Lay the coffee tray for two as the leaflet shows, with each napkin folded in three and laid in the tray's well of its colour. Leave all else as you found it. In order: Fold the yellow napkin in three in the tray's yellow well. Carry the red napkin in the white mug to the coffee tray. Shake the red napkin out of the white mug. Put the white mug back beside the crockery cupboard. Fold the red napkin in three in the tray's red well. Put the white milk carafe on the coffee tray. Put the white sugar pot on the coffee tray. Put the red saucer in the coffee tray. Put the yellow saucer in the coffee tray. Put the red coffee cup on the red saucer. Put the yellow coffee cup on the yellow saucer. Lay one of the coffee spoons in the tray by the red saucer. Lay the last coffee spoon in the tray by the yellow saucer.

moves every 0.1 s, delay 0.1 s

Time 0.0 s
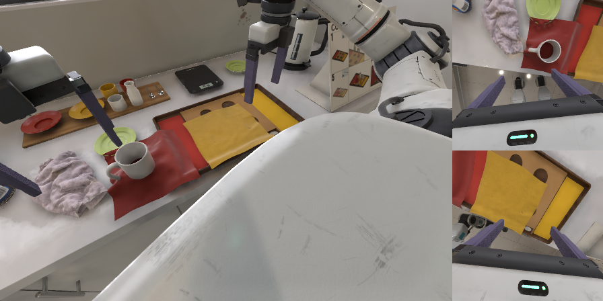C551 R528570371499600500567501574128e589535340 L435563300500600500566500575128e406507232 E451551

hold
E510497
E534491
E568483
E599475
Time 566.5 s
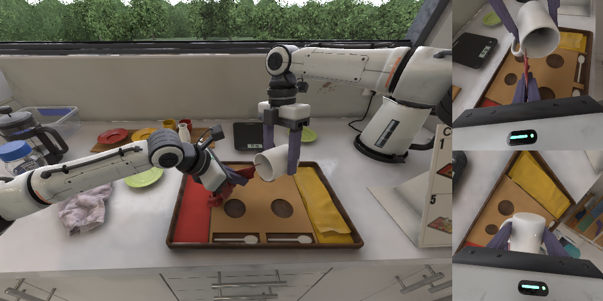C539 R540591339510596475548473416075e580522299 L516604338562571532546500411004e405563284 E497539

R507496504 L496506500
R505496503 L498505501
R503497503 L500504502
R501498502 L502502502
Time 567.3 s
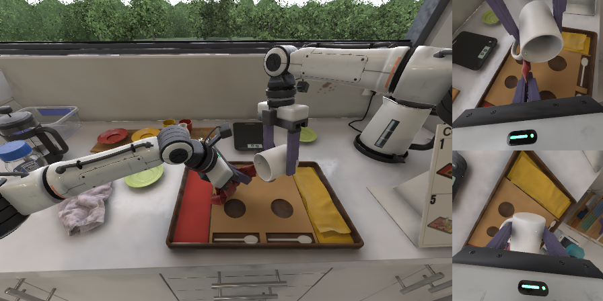C539 R539591339511597476544474414075e580521299 L518605340561573532547500412004e409563287 E497539

L501499500
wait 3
R500497500 L501498500501500499500
R500495500 L502496500502500497500
R499492500 L503492501503500494500
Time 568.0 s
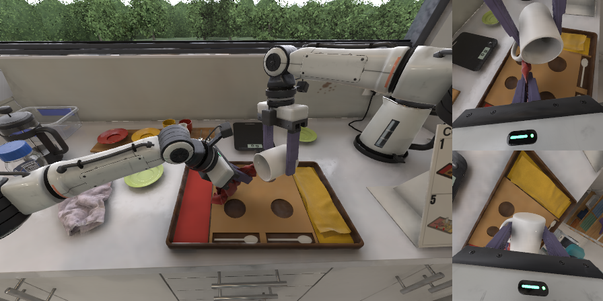C539 R539590339511597476544474414075e580521299 L519604340562572533547500412004e409563286 E497539

R499489500e498492498 L505489502504500491500
R500487500 L507487503505500490500
R500487500 L508486502506500489500
R500487500 L507485502506500489500
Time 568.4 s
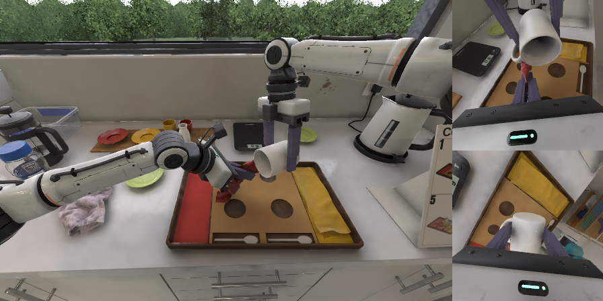C539 R539586339511597476544474414075e579518298 L522599341570561537547500412004e406568283 E497539

R499487500 L506485503506500489500
R499487499 L507485503506501489500
R500487499 L507486503506500488500
R501486500 L507485503506500488500
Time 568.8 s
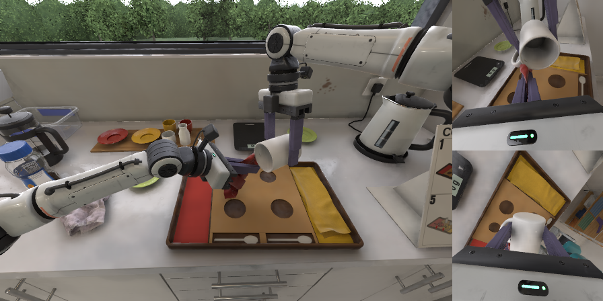C539 R539581339511597476544474414075e579516297 L525593343579545541546500411004e404573280 E497539

R500486500 L508485502506500489500
R499486500 L509486502506500489500
R500486499 L509485502506500489500
R500486500 L509485503506500489500
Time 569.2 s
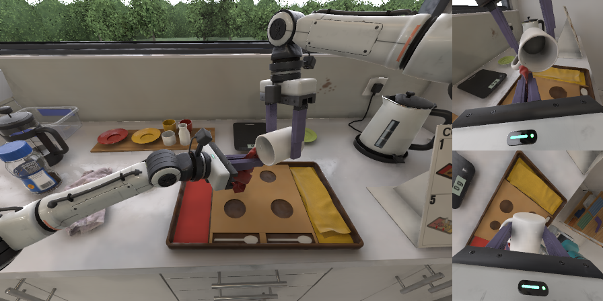C539 R539575339511597476544474414075e578514297 L528586344585527545546500411004e404578277 E497539

R500486500 L509485502506500489500
R499486500 L508486502505500489500
R499487500 L507487502505500490500
R499491500 L505490502504500493500
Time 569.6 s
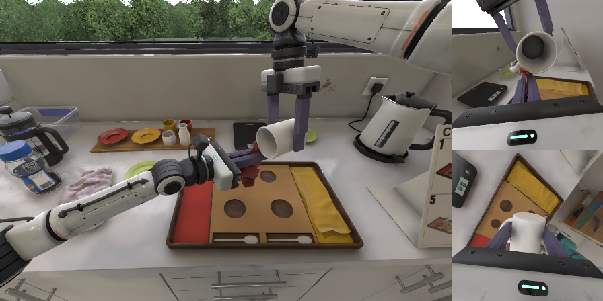C539 R539569339511597476544474414075e576512296 L532579345588509546546499411004e407582276 E497539

R500494500 L504494501502500496500
Re498496498 L502497500
R500498500
hold
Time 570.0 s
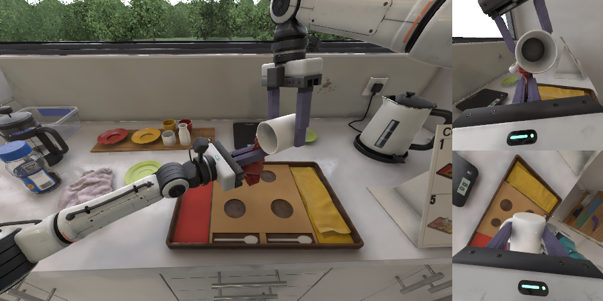C539 R539567339511597476544474414075e576511296 L533577345589503546546499411004e408583276 E497539

hold
hold
L502501500
L504503500
L505504500
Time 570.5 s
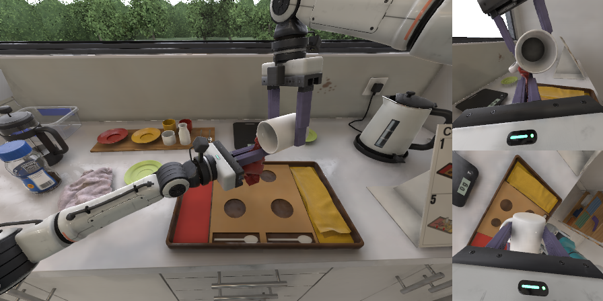C539 R538565340511597476544474414075e574509297 L533575346589503546546499411004e407581277 E497539

L504503501
L504503501
L505503500
L505504500
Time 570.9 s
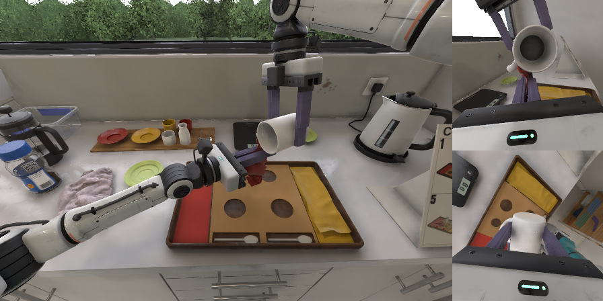C539 R538565340511597476544474414075e574509297 L534576346589502546546500411004e409582278 E497539

L504504500
L504504500
L505504500
L505504500
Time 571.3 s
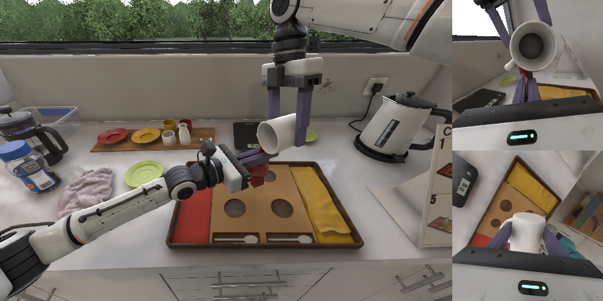C539 R538565340512596476543474414075e574509297 L536578347589502546546499411004e411584278 E497539

L505505500
L506505500
L506506500
L506506500
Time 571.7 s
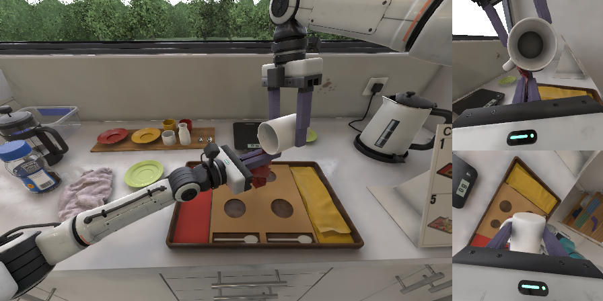C539 R539565340512596476543473414075e574509297 L538579347589502546546499411004e412585278 E497539

L506507500
L506507500
L506508499
L507509499
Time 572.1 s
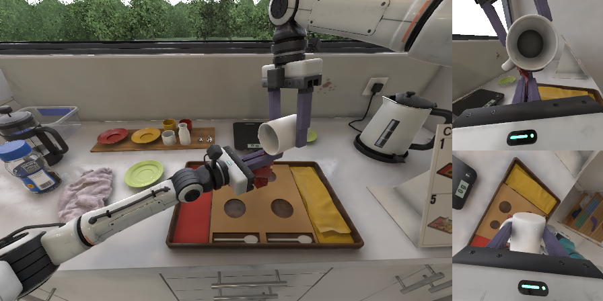C539 R539566340513596476542473414075e574509297 L539580347589501546546500411004e414585278 E497539

R500499500500500500500 L499499500500500500500
hold
R498497500
hold
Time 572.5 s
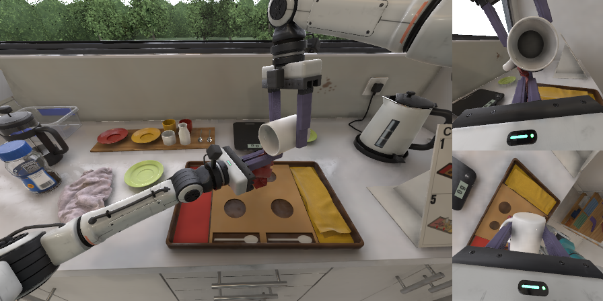C539 R539566340514596476542472414075e574509297 L539579347589501546546499411004e413585278 E497539

hold
hold
hold
hold
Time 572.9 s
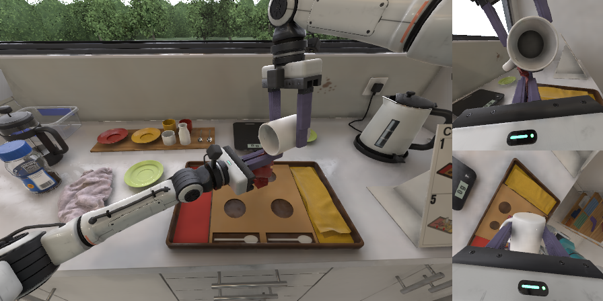C539 R539566340514596476542472414075e574509297 L539579347589501546546499411004e413585278 E497539

hold
hold
L502502500
L503503500
L504503500
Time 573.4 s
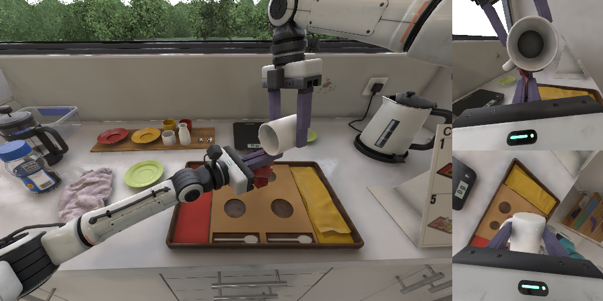C539 R539566340514596476542472414075e574509297 L539579347589501546546500411004e414585278 E497539

L504504500
L504505500
L505505500
L505506500
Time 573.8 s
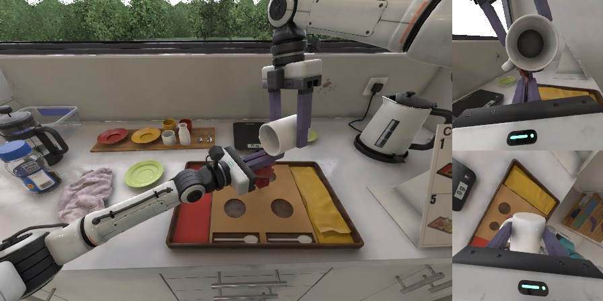C539 R540566340515596476542472414075e574509297 L540580348589500546546500411004e415586278 E497539

L505506499
L506507499
hold
L504506499
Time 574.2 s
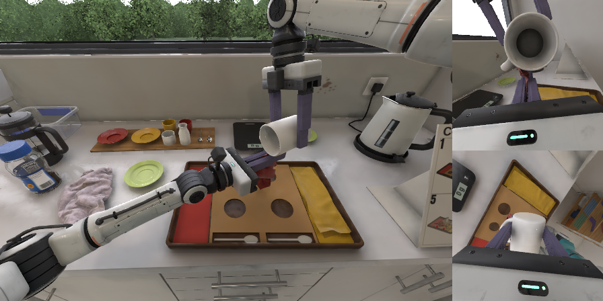C539 R540566340516596476541471413075e574509297 L541581348589500546546500411004e416586278 E497539

hold
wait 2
L502504499
L500503499
L499502499
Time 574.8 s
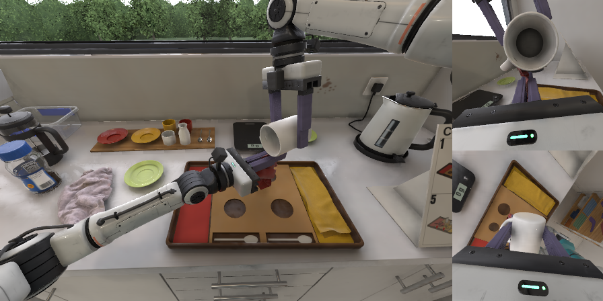C539 R540566340516596476541471413075e574509297 L541581348589500546546499411004e416586278 E497539

L499501499
L499500499
L499500499
L498499500
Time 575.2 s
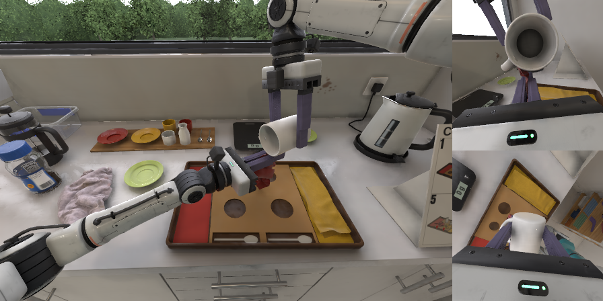C539 R539566340515596476542472414075e574509297 L540580347589501546546499411004e415586278 E497539

L497499500
hold
hold
L500500500
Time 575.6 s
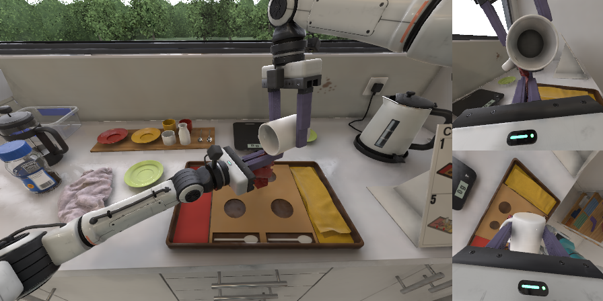C539 R539566340514596476542472414075e574509297 L539580347589501546546499411004e414585278 E497539

hold
hold
L498500501501500501500
L495500502502500502500
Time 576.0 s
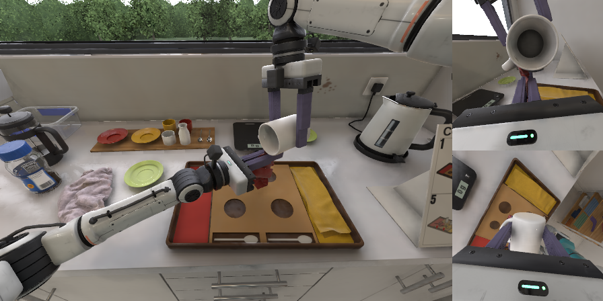C539 R539566340514596476542472414075e574509297 L538580347589501546546500411004e413585278 E497539

L490500504504500503500
L486499505505500503500
L486499506507500504500
L489499505510501506500
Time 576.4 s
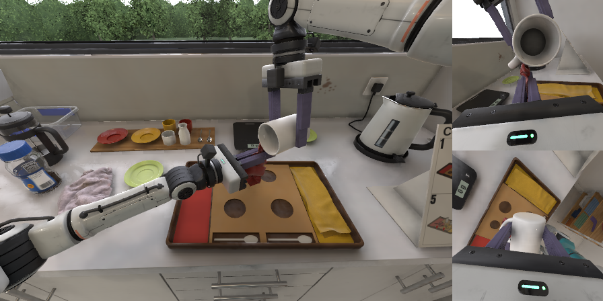C539 R539565340513596476542473414075e574509297 L533580349588502547546509412004e408579280 E497539

L491499505512500506500
L493498505513500506500
L494498505513500507500
L494498505512500507500
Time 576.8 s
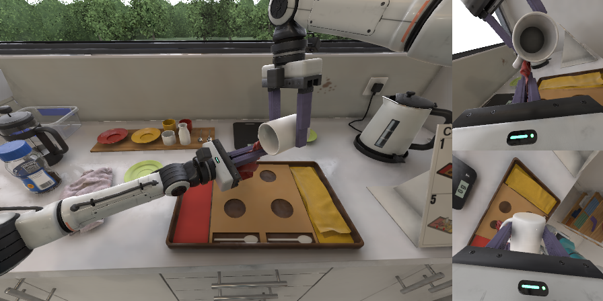C539 R539565340513596476542473414075e574509297 L530579352588502547544530415004e405574281 E497539

L493498505512500507500
L493498505513500506500
L494497504513500506500
L494496503513500506500
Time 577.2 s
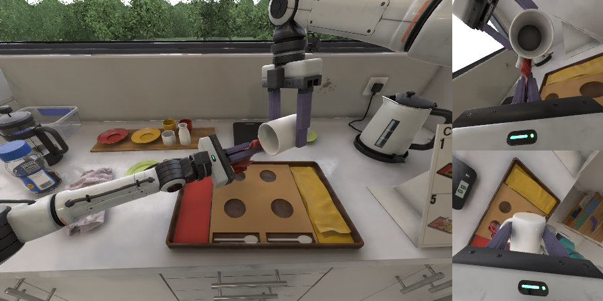C539 R539566340513596476542473414075e574509297 L527578354588502547540550423004e404571282 E497539

L494496503512500507500
L494495503512500507500
L495495503512500506500
L495496503511500505500
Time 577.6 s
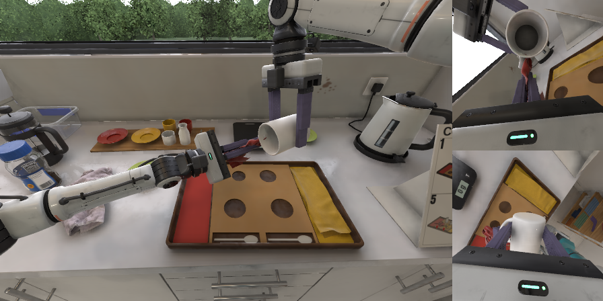C539 R539566340513596476542473414075e574509297 L525576355588502547534567434004e402568282 E497539

L496497503509500504500
L497498501506500503500
hold
hold
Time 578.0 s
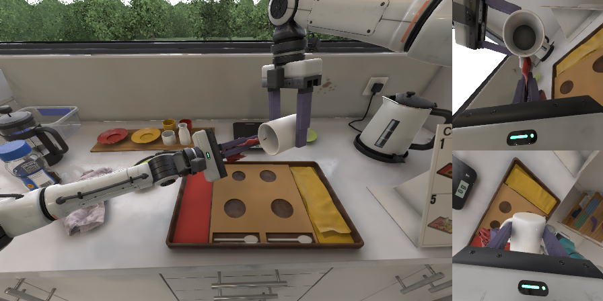C539 R539566340513596476542473414075e574509297 L524575355588501548531574441004e401567282 E497539

hold
L499501501
R501498499 L497502502
R502497499 L496503502
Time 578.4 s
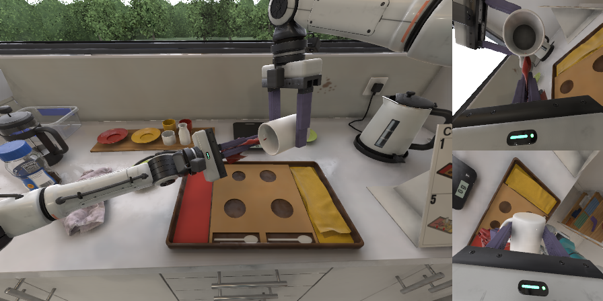C539 R539566340513596476542473414075e574509297 L523576356588501547531574440004e401567282 E497539

R502497499 L496503503
R502497498 L496504503
R502497498 L495505504
R503496498 L494505504
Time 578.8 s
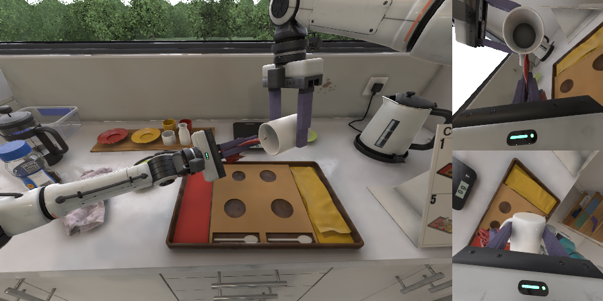C539 R539565340513596477542473413075e575508296 L523576356588501547531574441004e401567282 E497539

R503495498 L494506505
R503495497 L493508505
R504495497 L491509506
L490509507
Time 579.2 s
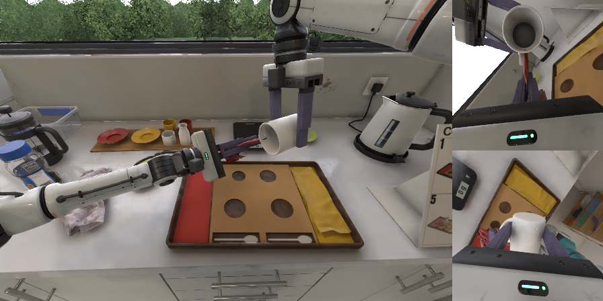C539 R539565340513596477541474413075e575508296 L523576356589500546531574441004e401566282 E497539

R505494496 L490510507
L490510507
hold
hold
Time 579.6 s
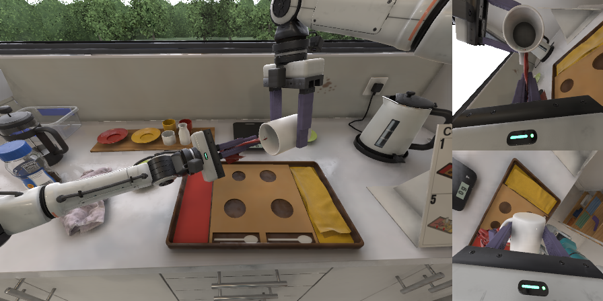C539 R539565340513597477541474413075e575508296 L522576356589500546531574441004e401566282 E497539

hold
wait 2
R505493496 L489511508
R506493496 L487512508
R507492496 L486513509
